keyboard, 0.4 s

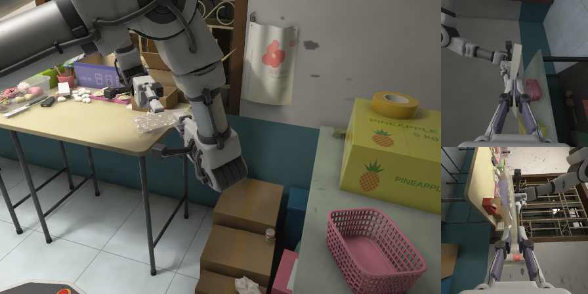R -81 323 667, -47 0 88, 0 -100 0, 12. L -144 323 722, 46 11 -88, -5 99 10, 2. Camera 1253, 2 50 86, 100 -4 0

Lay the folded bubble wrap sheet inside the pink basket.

R> d1 f4 s2 x12 L> z2
